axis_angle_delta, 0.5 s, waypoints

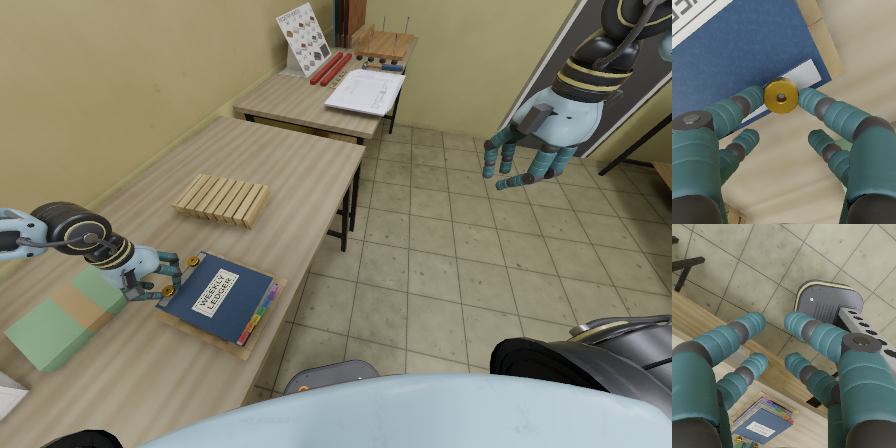R 358 -349 315, 0 0 -100, -99 -17 0, 12, tips 18 -21 131, 19 8 131, -19 8 131, -19 -21 131. L 386 341 77, 0 0 -100, -47 88 0, 21, tips 19 17 130, 19 -21 133, -19 -28 131, -19 28 131. Base. Camera 125 -14 571, 58 -10 -80, -18 -98 0

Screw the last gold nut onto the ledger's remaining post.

right position: 0.0 0.1 0.0; gripper: 1.4; index: 0.0 0.0 0.0; middle: 0.0 0.0 0.0; ring: 0.0 0.0 0.0
left position: 0.2 -0.7 -0.1; rotation: 0.00 0.00 -1.00 24.0; gripper: 0.6; thumb: 0.0 -0.4 -0.2; index: 0.0 0.8 -0.2; middle: 0.0 0.0 0.0; ring: 0.0 0.0 0.0
base: 0.0 0.0 0.0
